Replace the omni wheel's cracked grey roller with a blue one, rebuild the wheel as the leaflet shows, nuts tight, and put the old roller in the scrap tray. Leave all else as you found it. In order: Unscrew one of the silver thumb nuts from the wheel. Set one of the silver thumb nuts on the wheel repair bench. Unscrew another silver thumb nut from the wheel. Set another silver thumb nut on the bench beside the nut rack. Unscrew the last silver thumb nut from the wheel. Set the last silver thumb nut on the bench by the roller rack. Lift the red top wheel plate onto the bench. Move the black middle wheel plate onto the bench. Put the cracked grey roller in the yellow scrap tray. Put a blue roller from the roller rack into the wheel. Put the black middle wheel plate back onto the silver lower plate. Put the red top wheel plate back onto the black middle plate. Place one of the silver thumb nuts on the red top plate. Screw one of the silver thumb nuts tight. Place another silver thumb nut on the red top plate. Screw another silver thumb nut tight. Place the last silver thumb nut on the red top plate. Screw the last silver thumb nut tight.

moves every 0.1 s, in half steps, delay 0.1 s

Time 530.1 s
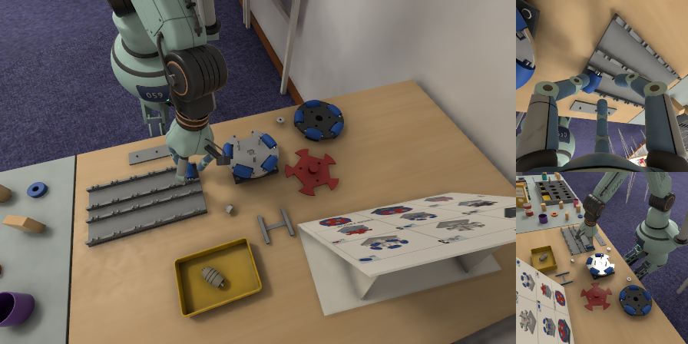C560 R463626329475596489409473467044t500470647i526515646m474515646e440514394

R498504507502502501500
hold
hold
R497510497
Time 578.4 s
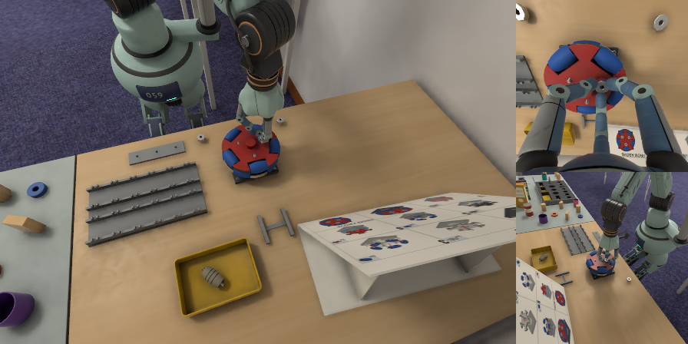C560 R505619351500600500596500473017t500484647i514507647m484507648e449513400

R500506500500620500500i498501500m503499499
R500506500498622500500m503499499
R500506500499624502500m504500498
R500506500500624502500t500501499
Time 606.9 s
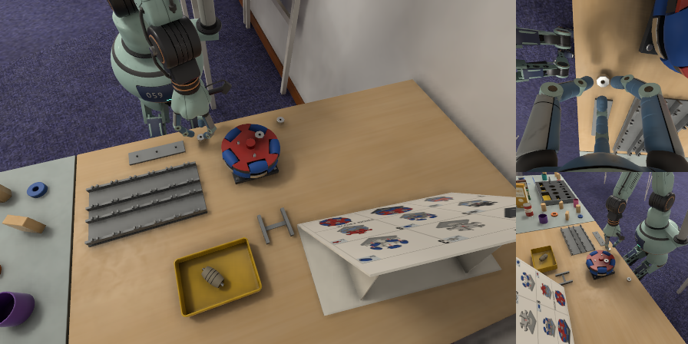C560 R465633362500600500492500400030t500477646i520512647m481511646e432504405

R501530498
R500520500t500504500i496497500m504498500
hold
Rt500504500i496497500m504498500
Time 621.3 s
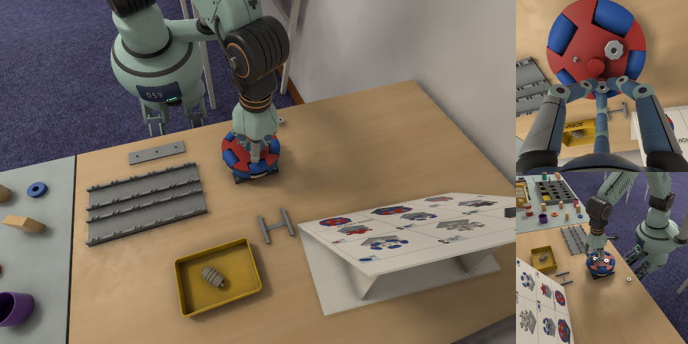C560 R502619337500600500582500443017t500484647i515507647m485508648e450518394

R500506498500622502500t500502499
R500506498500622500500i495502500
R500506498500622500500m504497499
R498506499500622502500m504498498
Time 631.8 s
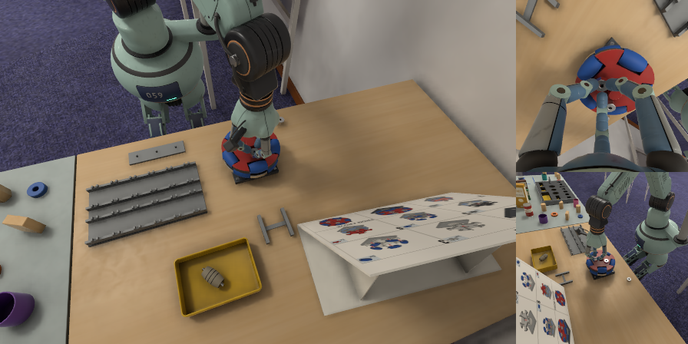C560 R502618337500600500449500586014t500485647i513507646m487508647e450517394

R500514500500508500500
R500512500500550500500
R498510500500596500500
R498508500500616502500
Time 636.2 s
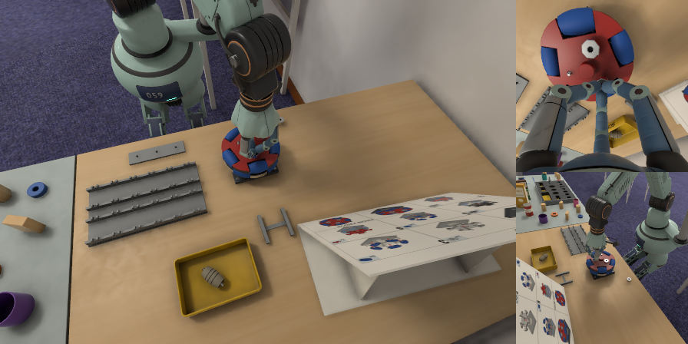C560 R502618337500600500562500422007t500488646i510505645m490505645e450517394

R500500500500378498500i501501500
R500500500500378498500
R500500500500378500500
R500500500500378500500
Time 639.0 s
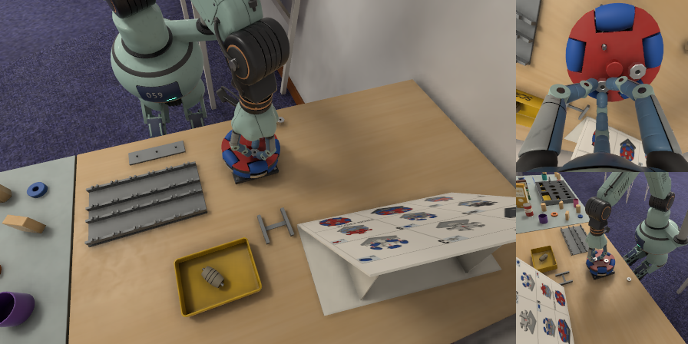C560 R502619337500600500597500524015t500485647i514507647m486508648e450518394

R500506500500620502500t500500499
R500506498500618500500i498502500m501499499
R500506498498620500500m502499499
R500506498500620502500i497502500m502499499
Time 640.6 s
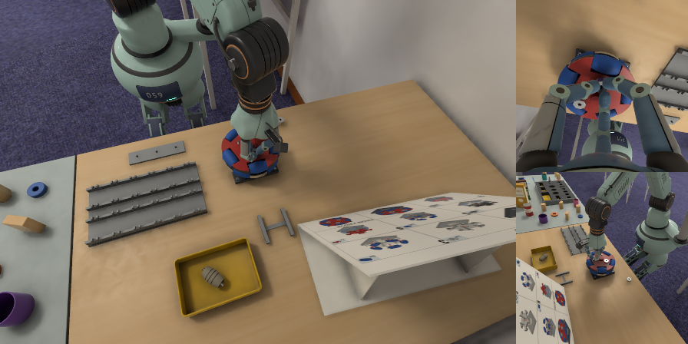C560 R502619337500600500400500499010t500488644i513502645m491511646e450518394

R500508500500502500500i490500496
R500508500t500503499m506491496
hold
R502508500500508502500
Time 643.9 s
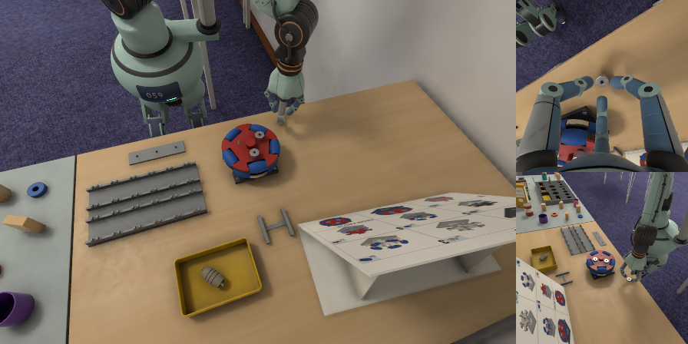C560 R522633380500600500576500435030t500477646i520512647m480511647e461516408

R502518500
R502534500
R500530498
R500518498t500505500i496497500m505497500
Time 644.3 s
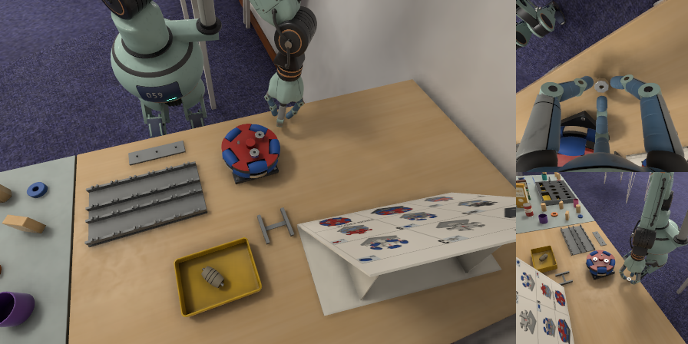C560 R522637380500600500575501434030t500477646i520512647m480511647e463517407

hold
R500504500t500505500i495497500
Rt500505500i495497500m505497500
Rt500501500i499500500m501499500
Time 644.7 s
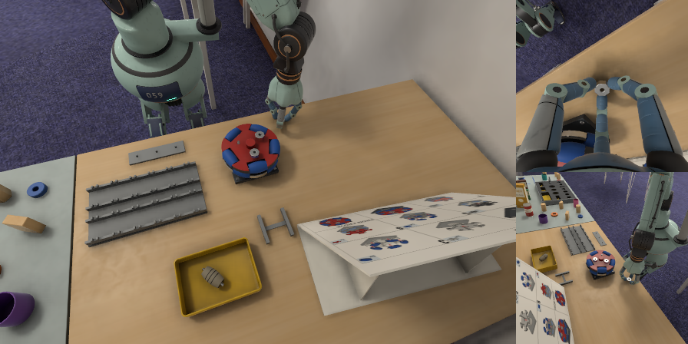C560 R522639379500600500575500434021t500482647i516509647m484509647e464519406

Rt500506497i492496495m509495495
Rt500512493i484491490m516491490
Rt500516492i479488487m521488487
Ri480489488
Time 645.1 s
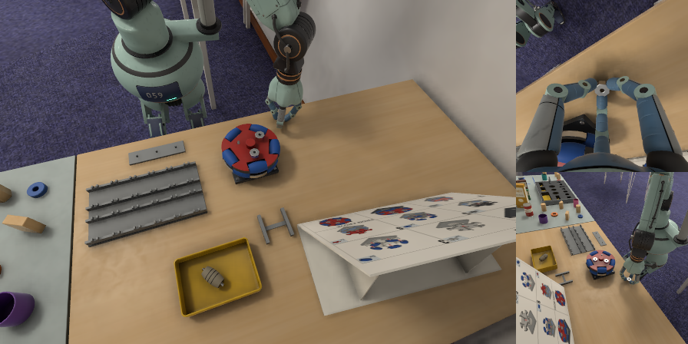C560 R522639379500600500575500434017t500484646i515508646m485509646e464519406

Ri481490489
hold
Ri481491489
hold
R500494500500498500500
R500466500500490500500
R500438498500474500500
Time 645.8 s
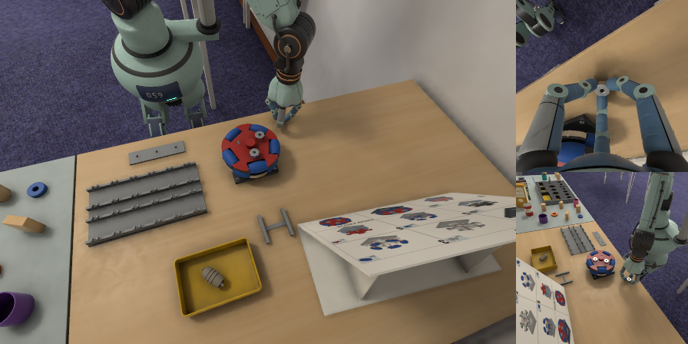C560 R522639379500600500576500435017t500484646i514507646m485509646e464518406

R492424492500444498500
R481426482500416500500
R472438470500400500500
R466456463502396500500
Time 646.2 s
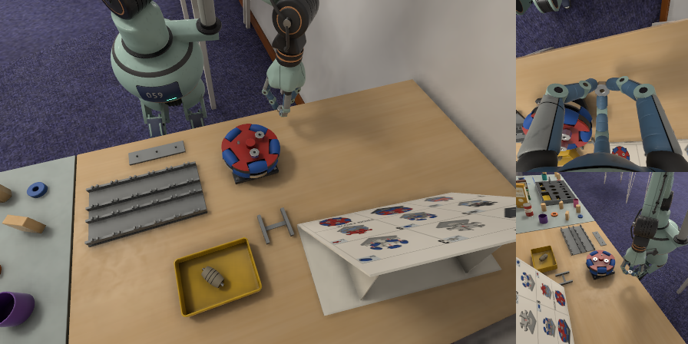C560 R520624377500600500595500469017t500484646i514507646m485509646e456512409

R464468462502394500500
R461476460500394500500
R458482457498392500500
R458486457500392500500
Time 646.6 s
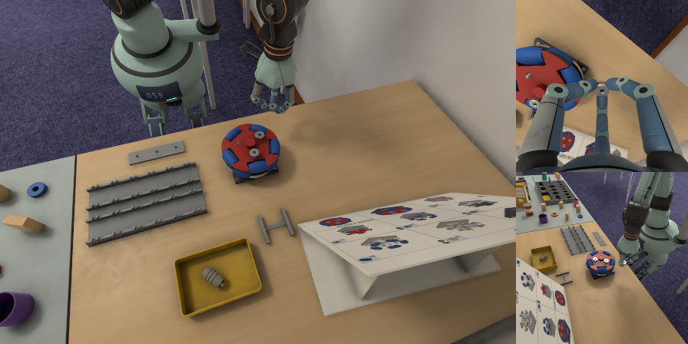C560 R511615368501600500584499554017t500484646i514507646m485509646e448508408

R458490457500394500500i480492489m520487487
R455494453500392500500
R455498453500392500500
R455504453500392500500
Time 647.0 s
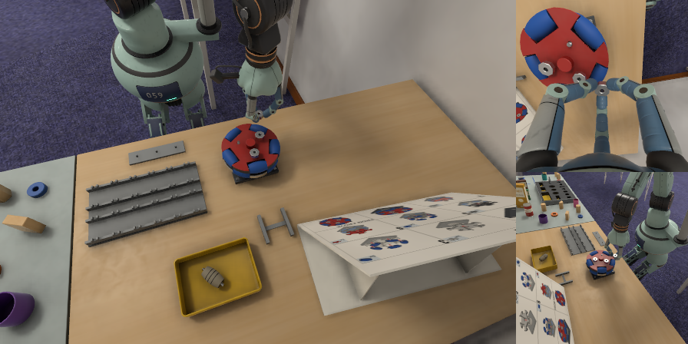C560 R503614359500600500530499595017t500484646i514508646m485508646e445508406

R456516455498398500500
R459524459498408500500
R475516475500444500500
R492506492500480500500
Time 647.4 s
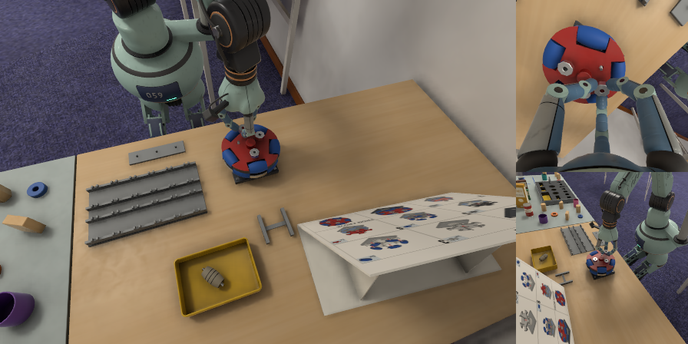C560 R494616350500600500457500590017t500484646i514508646m485508646e443509402

hold
hold
R498506492
R497514486
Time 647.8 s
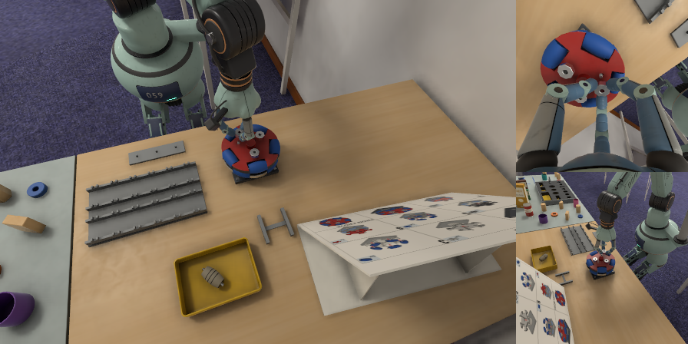C560 R493617349500600500449500586017t500484646i514508646m485508646e442509402

R498514490
R499508496
R500508500
R500508500500506500500
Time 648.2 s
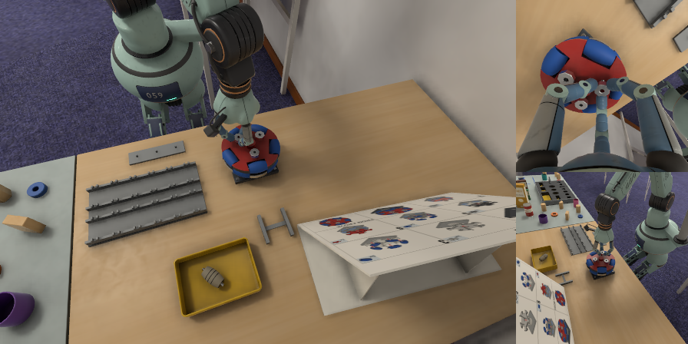C560 R492620347500600500449500586017t500484646i514508646m485508646e443511400

R500506500500538500500
R500504500498574500500
R500504500498590500500
R502504500500586500500t500510495i485493492m516491491
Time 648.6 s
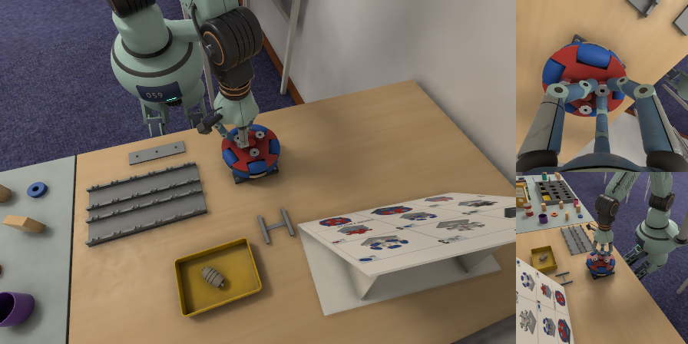C560 R492621347500600500474500597017t500484646i514508646m485508646e443511400

R502504500500556500500t500504499i495498498m506497498
Rt500499500i500501500m499500500
Rt500497500i502502500m496501500
Rt500496500
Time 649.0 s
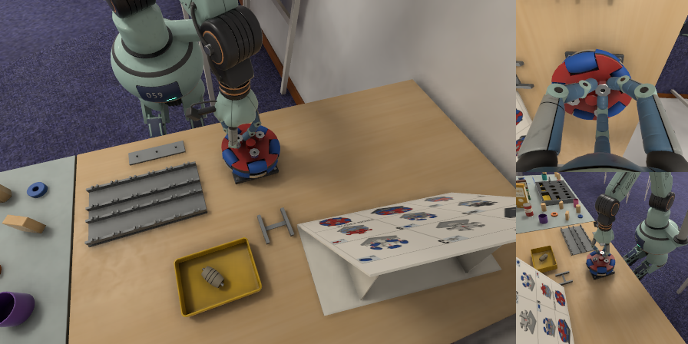C560 R492621346500600499516501599019t500483646i516508647m485510647e443511400

hold
Rt500499500
R500500500m497500501
R500498500m496500501
R500486500
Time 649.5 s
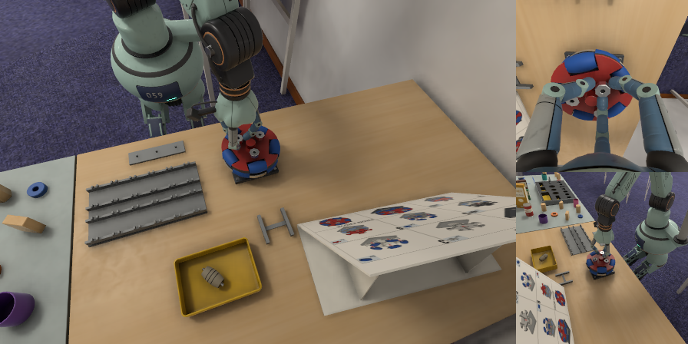C560 R492621347500600500515500599024t500480646i518510646m484510646e443511400

R500474500t500504501i496498500m502498501
R500478500500490500500
R500492500502478500500t500504500i496498500m505498500
R500500500502474500500i497498499m504498498
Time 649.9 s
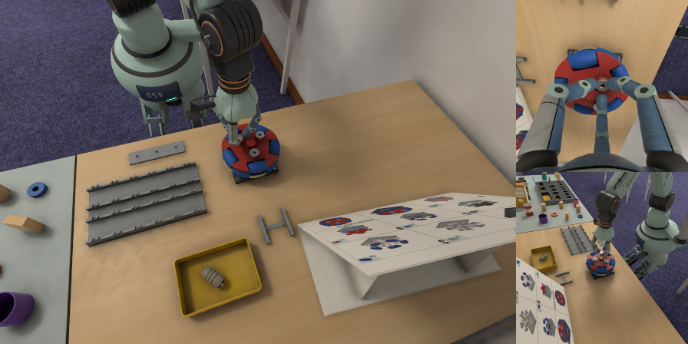C560 R492617347500600500510500599019t500483647i515508646m484509647e442509401

R500500500500474500500t500508497i491495496m510495495
R500500500500474500500t500503499i497498499m504498499
R500500500500474500500t500506497i492496496m508495496
R500500500500474500500t500496502i504502503m496502503
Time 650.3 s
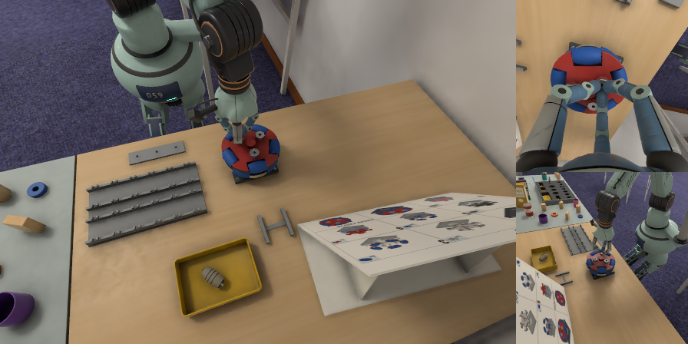C560 R492617347500600500490500600006t500489645i509505644m491506644e442509401

R500500500500474500500t500496502
R500500500500474500500i505503503m495503503
R500500500500474500500
R500500500500472500500i501501500
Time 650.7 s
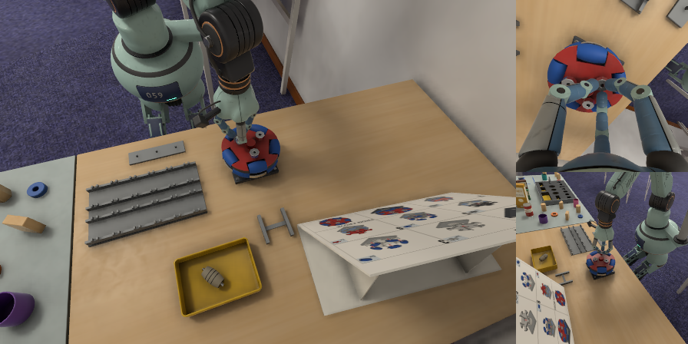C560 R492617347500600500469500595013t500485647i512507647m488507647e442510401

R500500500500472500500
R500500500500474500500
R500500500500476500500
R500500500500486500500
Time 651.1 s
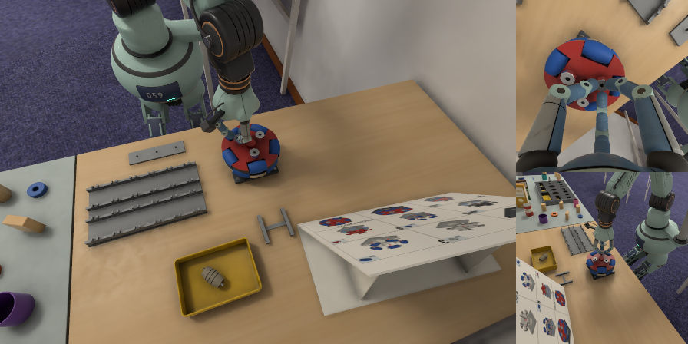C560 R492617347500600500453500588014t500485647i513507647m487507647e442510401

hold
hold
R500508500
R500516500500508498500
R500512500500548500500
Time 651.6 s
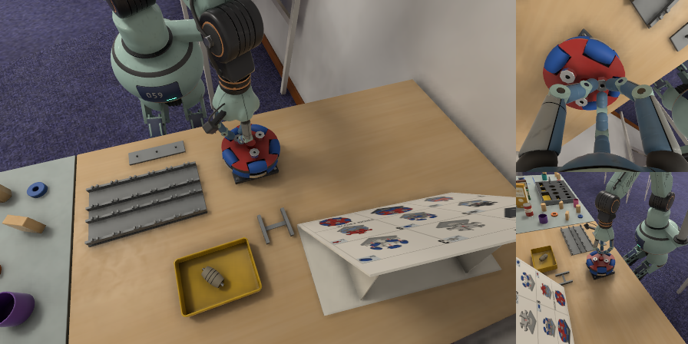C560 R492618347500600500449500586014t500485647i513508647m487507647e443510401

R500508500500594500500
R500508500500616502500
R500508500500622502500m498499501
R500508500500624502500
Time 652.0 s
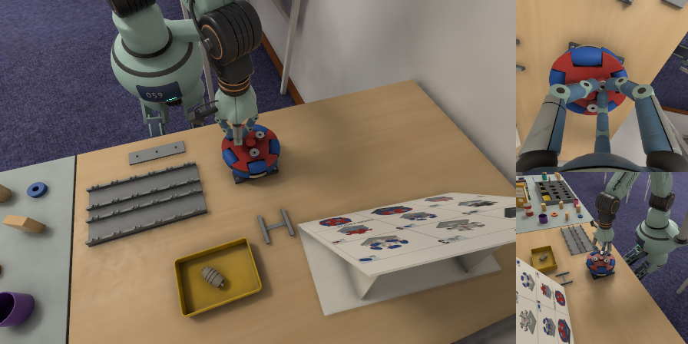C560 R492619347500600500514500599014t500485647i513507646m488508646e443510401

R500508500500624502500
R500508500500622502500m497499501
R500506500499622502500
R500506500499624502500i499501500
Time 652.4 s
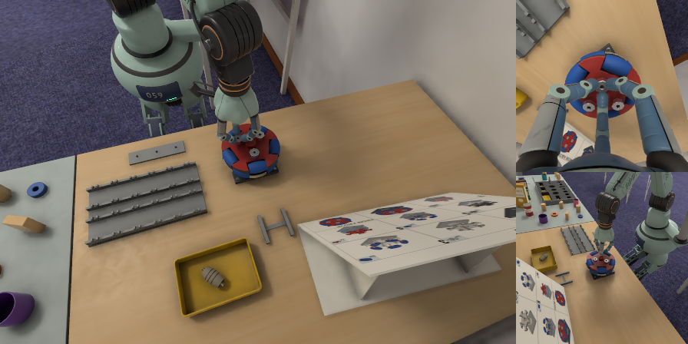C560 R492619347500600500580500560014t500485647i513507646m488508646e443510401

R500506500500622500500
R500506500500622500500
R500506500500622500500
R500506500500622502500m499499501
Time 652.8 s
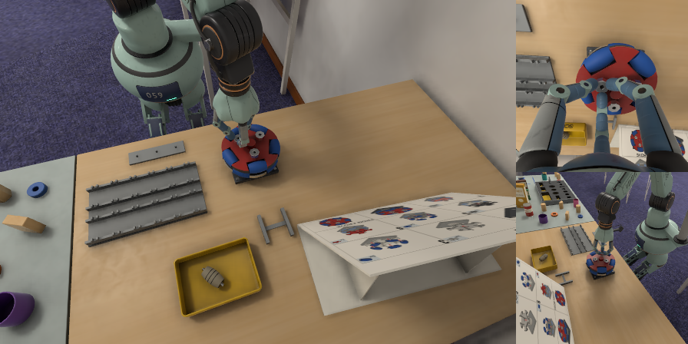C560 R492619347500600500596500474015t500485647i513507647m486508647e443510401

R500506500500622502500
R500506500500620500500t500501499
R498506500500622500500
R498506500500624500500
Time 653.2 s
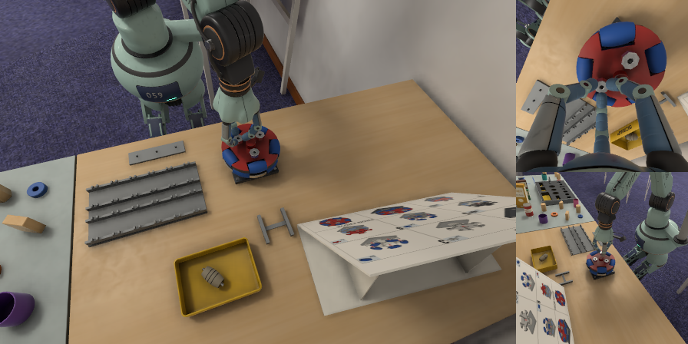C560 R492619347500600500540500408016t500484647i513508646m486508647e443510401

R500506500500622502500m500498500
R500506500500620502500t500501500m501498499
R500506500500622500500
R500506500498622500500i499501501
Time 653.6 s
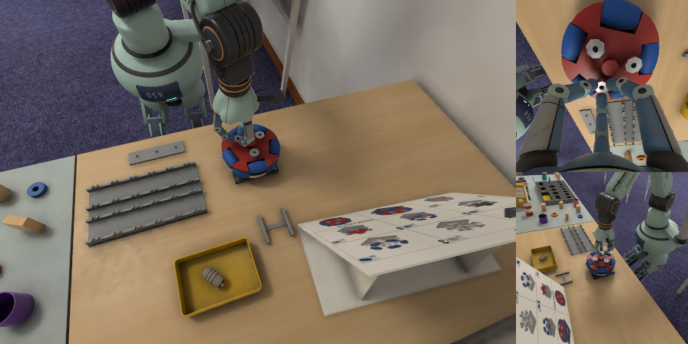C560 R492619347500600500453500412016t500484646i513508646m485508647e443510400

R500506500500624502500m502498499
R500506500500624502500t500502500
R500506500500620502500i499500500
R500506500498620500500i498499500m503498499
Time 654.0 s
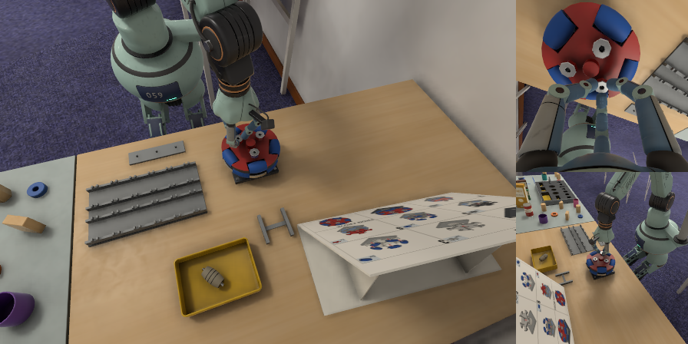C560 R492619347500600500401500483016t500485646i513509647m485508647e443510400

R500504500498614500500
R500498500500572502500i498498499
R500492500500518502500t500499500i500499499m501499499
R500492500500456500500
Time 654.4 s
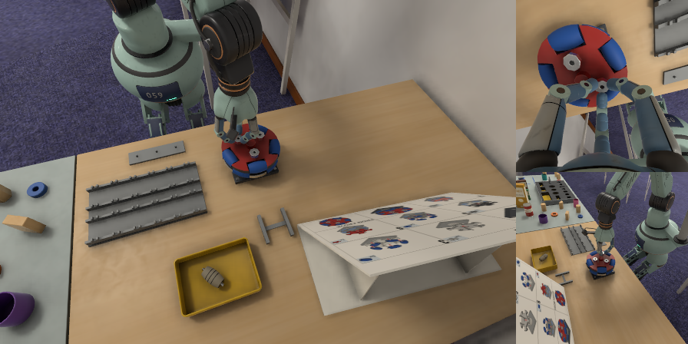C560 R492619347500600500416500554015t500485647i513509648m486508647e443510401

R500494500501406498500t500498500i502500499
R500498500502384500500m499501500
R500500500500380500500m498501501
R500502500500380498500
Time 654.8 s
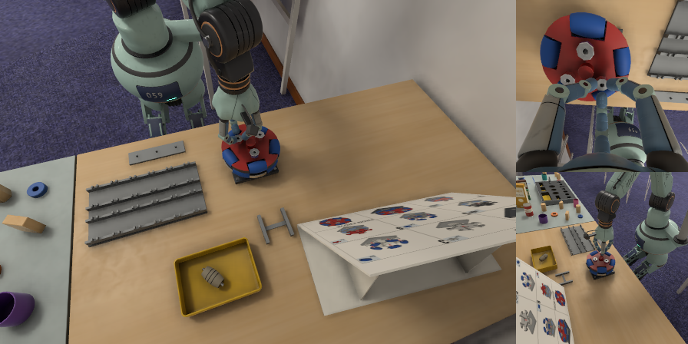C560 R492617347500600500400500501016t500484647i514508646m487507646e442510401

R500500500500382498500t500501500m501500500
R500500500500378500500t500505498i494497498m506497497
R500500500502378500500t500502500i499499501m501500500
R500500500502380500500t500505498i494497497m507496497
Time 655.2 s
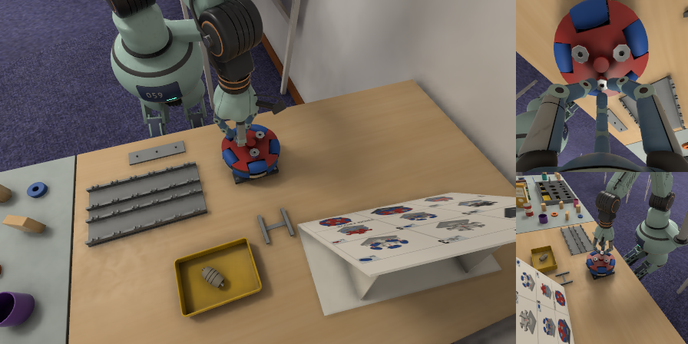C560 R492617347500600499437499422015t500485646i514508646m487507646e442509401

R500500498500382498500t500499501i501501501m498501501
R500500500500380498500
R500500500500380500500t500497501
R500500500500380500500
